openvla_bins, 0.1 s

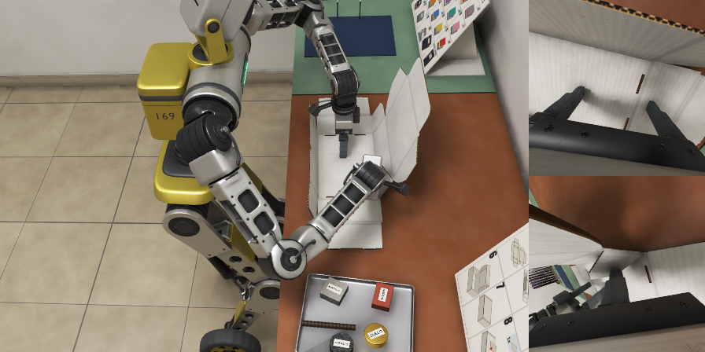R 285 5 1557, 21 1 98, -11 99 2, 0. L 227 -106 1707, 8 67 74, 6 -74 67, 109. Base. Camera 1221, -7 -67 -74

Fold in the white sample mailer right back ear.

125 131 124 129 124 124 0 128 128 128 128 128 128 255 128 128 128
